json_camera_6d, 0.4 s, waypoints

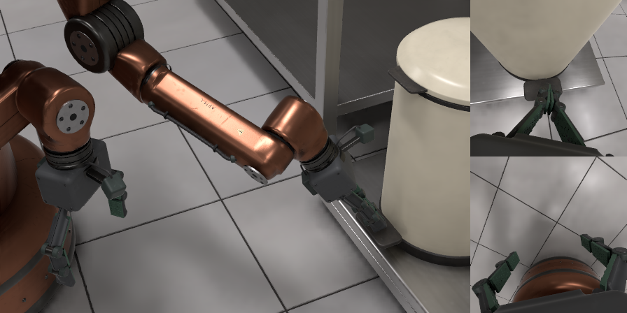R -215 138 1045, 5 77 64, -38 60 -70, 138. L 250 114 1223, 60 62 51, 0 64 -77, 0. Camera 1026, -5 -77 -63
{"right": {"position": [-0.215, 0.138, 1.045], "rotation": [0.922, 0.210, -0.325, -0.384, 0.602, -0.700], "gripper": 0.138}, "left": {"position": [0.250, 0.114, 1.223], "rotation": [0.802, -0.462, -0.378, 0.002, 0.635, -0.772], "gripper": 0.000}}

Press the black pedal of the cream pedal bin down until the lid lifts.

{"right": {"position": [-0.215, 0.138, 1.045], "rotation": [0.921, 0.211, -0.327, -0.386, 0.601, -0.700], "gripper": 0.138}, "left": {"position": [0.251, 0.139, 1.245], "rotation": [0.809, -0.452, -0.377, -0.007, 0.633, -0.774], "gripper": 0.000}}
